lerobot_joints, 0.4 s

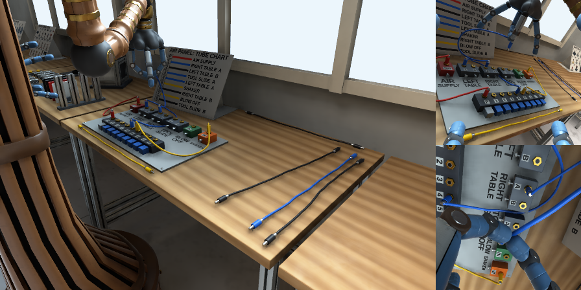R joints -72 6 34 110 -4 -115 67, 439 64 213, 1 0 -100, 86 -51 1, 0, tips 0 -9 165, 121 0 174, 0 10 165, -121 0 175. L joints 13 -56 33 98 126 -90 34, 122 298 244, 84 -55 2, -19 -26 95, 195, tips 0 110 179, 110 0 179, 0 -109 179, -109 0 179. Torso joints 622. Camera -220 -1006 505, 63 64 -44, 72 -70 0
{"right_j1.pos": -72.4, "right_j2.pos": 5.6, "right_j3.pos": 34.2, "right_j4.pos": 110.4, "right_j5.pos": -3.8, "right_j6.pos": -114.8, "right_j7.pos": 67.1, "right_grip.pos": 0, "right_thumb_x.pos": 0.0, "right_thumb_y.pos": -8.5, "right_thumb_z.pos": 164.7, "right_index_x.pos": 120.9, "right_index_y.pos": 0.3, "right_index_z.pos": 174.3, "right_middle_x.pos": -0.3, "right_middle_y.pos": 9.5, "right_middle_z.pos": 164.5, "right_ring_x.pos": -121.2, "right_ring_y.pos": -0.1, "right_ring_z.pos": 174.5, "left_j1.pos": 13.0, "left_j2.pos": -55.7, "left_j3.pos": 33.0, "left_j4.pos": 97.9, "left_j5.pos": 125.9, "left_j6.pos": -89.8, "left_j7.pos": 33.5, "left_grip.pos": 100, "left_thumb_x.pos": 0.0, "left_thumb_y.pos": 109.8, "left_thumb_z.pos": 178.6, "left_index_x.pos": 110.1, "left_index_y.pos": 0.0, "left_index_z.pos": 178.6, "left_middle_x.pos": 0.0, "left_middle_y.pos": -109.4, "left_middle_z.pos": 179.4, "left_ring_x.pos": -109.3, "left_ring_y.pos": 0.0, "left_ring_z.pos": 179.3, "t1.pos": 622.2}

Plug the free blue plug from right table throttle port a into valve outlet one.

{"right_j1.pos": -76.1, "right_j2.pos": 4.2, "right_j3.pos": 30.8, "right_j4.pos": 109.6, "right_j5.pos": -2.2, "right_j6.pos": -113.3, "right_j7.pos": 74.2, "right_grip.pos": 0, "right_thumb_x.pos": 0.0, "right_thumb_y.pos": -2.3, "right_thumb_z.pos": 159.9, "right_index_x.pos": 121.0, "right_index_y.pos": 0.3, "right_index_z.pos": 174.2, "right_middle_x.pos": -0.5, "right_middle_y.pos": 1.3, "right_middle_z.pos": 159.0, "right_ring_x.pos": -121.0, "right_ring_y.pos": -0.1, "right_ring_z.pos": 174.1, "left_j1.pos": 13.0, "left_j2.pos": -55.7, "left_j3.pos": 33.0, "left_j4.pos": 97.9, "left_j5.pos": 125.9, "left_j6.pos": -89.8, "left_j7.pos": 33.5, "left_grip.pos": 100, "left_thumb_x.pos": 0.0, "left_thumb_y.pos": 110.3, "left_thumb_z.pos": 178.7, "left_index_x.pos": 110.2, "left_index_y.pos": 0.0, "left_index_z.pos": 178.5, "left_middle_x.pos": 0.0, "left_middle_y.pos": -109.8, "left_middle_z.pos": 179.2, "left_ring_x.pos": -109.9, "left_ring_y.pos": 0.0, "left_ring_z.pos": 179.5, "t1.pos": 622.2}
